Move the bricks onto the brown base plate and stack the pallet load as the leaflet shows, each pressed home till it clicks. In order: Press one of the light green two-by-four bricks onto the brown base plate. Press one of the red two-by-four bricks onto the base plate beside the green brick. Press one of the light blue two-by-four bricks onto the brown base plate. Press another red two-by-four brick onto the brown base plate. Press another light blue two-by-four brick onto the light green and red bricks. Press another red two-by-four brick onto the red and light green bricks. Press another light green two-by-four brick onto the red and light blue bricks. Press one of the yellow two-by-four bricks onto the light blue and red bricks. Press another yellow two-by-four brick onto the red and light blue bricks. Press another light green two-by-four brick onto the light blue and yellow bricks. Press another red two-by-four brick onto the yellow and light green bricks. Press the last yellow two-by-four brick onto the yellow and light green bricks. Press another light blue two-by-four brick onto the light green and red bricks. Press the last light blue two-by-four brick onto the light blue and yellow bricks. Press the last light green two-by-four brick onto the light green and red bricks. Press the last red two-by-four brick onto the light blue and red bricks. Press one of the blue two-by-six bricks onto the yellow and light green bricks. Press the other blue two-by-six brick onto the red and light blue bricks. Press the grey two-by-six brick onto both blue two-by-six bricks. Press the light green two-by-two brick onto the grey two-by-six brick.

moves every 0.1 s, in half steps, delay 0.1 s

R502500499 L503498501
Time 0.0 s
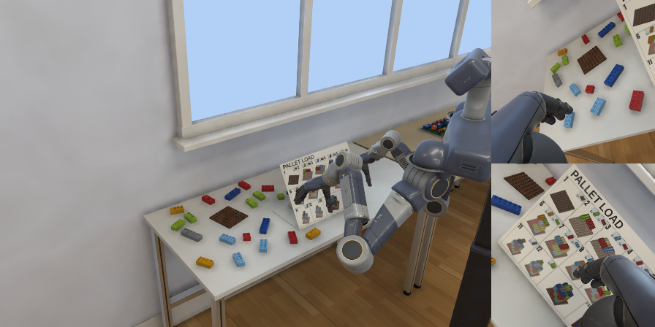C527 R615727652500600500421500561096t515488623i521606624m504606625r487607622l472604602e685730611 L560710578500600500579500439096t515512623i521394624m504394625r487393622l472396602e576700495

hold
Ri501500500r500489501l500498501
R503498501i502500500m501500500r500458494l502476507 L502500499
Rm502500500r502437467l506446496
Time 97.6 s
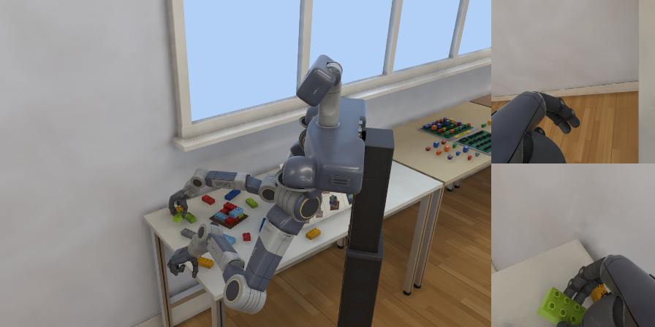C527 R427765653499600500413500550025t515526624i523567625m506567625r490540560l479540555e527720620 L442767555500600500595500468052t515486625i524420625m507420626r490460566l479461559e497715473

R597492538500512500500
R604508540499514498500r500501498l500501498
R607512541499514498500
R607512541499514498500
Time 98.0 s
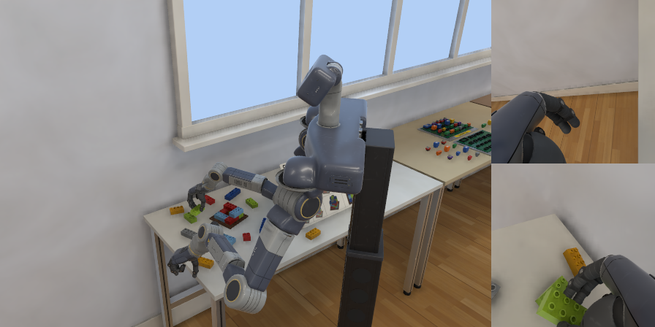C527 R449765662499600500419500558025t515526624i524566625m506567625r490541557l478541552e542727616 L442767555500600500595500468052t515486625i524420625m507420626r490460566l479461559e497715473

R599510537499514498500r500501499l500501499
R583510531500512500500
R562512522500508500500
R532512512r499501499
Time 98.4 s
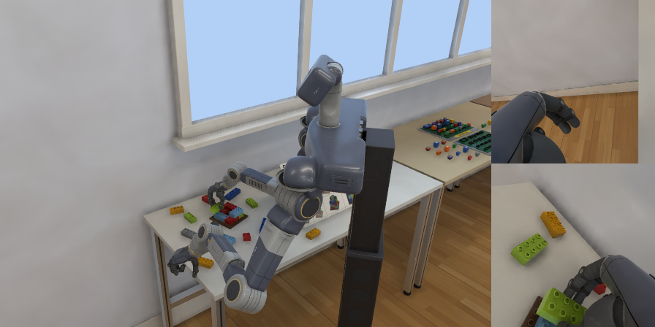C527 R467768669499600500424500565025t515526624i524566625m506567625r490542557l478542551e552730610 L442767555500600500595500468052t515486625i524420625m507420626r490460566l479461559e497715473

R509512504
R502508499
hold
hold
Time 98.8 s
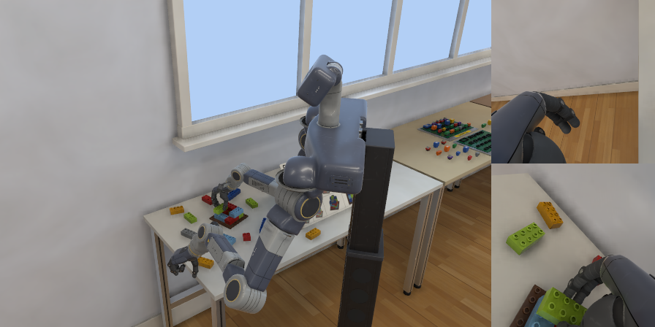C527 R468770669500600500424500565025t515526624i524566625m506567625r490542556l478542551e553730610 L442767555500600500595500468052t515486625i524420625m507420626r490460566l479461559e497715473

R504504499
R506508498502502499500
R506510498
R502508499500500500500
hold
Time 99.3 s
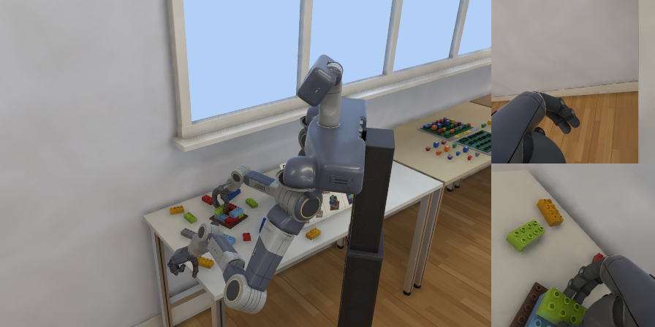C527 R469771669500600500425500566025t515526624i524566625m506567625r490542556l478542551e554730609 L442767555500600500595500468052t515486625i524420625m507420626r490460566l479461559e497715473

R502504499
hold
hold
R502510499
R502518499
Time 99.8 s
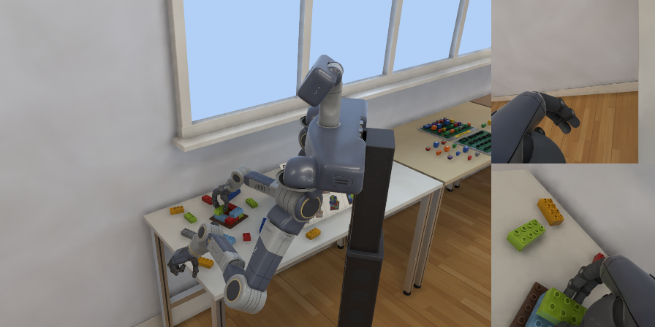C527 R469772669500600500425500566025t515526624i524566625m507567625r490542556l478542551e554730609 L442767555500600500595500468052t515486625i524420625m507420626r490460566l479461559e497715473

R504528499
R504536499
hold
R504526499
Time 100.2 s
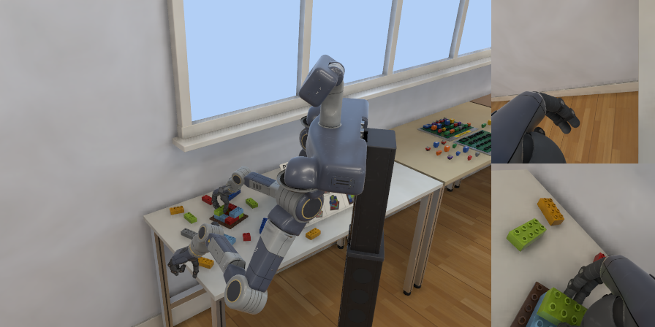C527 R469774669499600501425498566025t514525624i523565625m506566624r490542556l478542551e554730609 L442767555500600500595500468052t515486625i524420625m507420626r490460566l479461559e497715473

hold
hold
R506510498t502518495i499492498m500493498
R506498498t500501500i500499500m500499500
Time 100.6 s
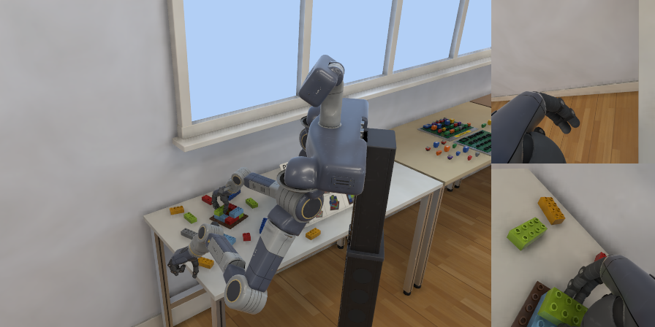C527 R469773669499600501425499566026t514525624i523565625m507566624r490542556l478542551e553730609 L442767555500600500595500468052t515486625i524420625m507420626r490460566l479461559e497715473

R504498499t500498500i500501500m500501500
R503492497t500498500i500502500m500502500
R504464491500496500500t500497500i500504500m500504500
R500438484500490500500t500493500i500508500m500508500r500499502l500499501
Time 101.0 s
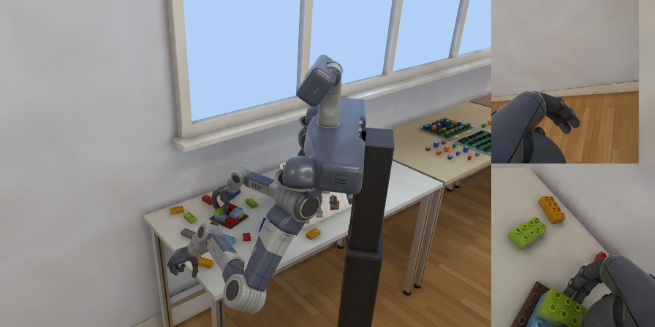C527 R469770669500600500424500565032t514521624i524568625m507569624r490542556l478542551e554730609 L442767555500600500595500468052t515486625i524420625m507420626r490460566l479461559e497715473

R493444458500472500500t501490500i500511501m500511501r501497503l500498504
R487462431500454500500t501493500i500509500r500499506l500499503
R486480417500446500500t501497500i500505500r500499504l501499506
R485492415500446500500r500500503
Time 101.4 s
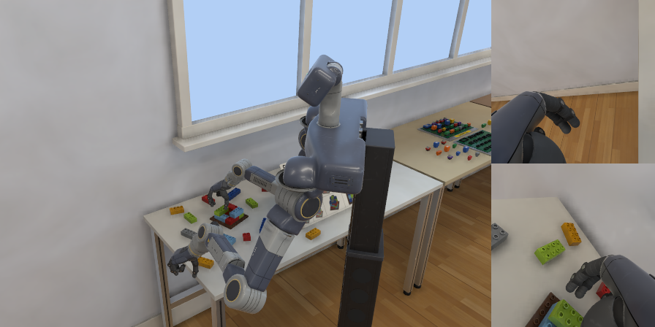C527 R466761656500600501408500539051t515513625i524579625m507579625r490540561l478540556e555730608 L442767555500600500595500468052t515486625i524420625m507420626r490460566l479461559e497715473

R486500412498444501500i500501500r500500502l501499504
R487504414498444501500m500501500r500500502
R485508415500444500500r500500502
R485512415500444500500r500500502
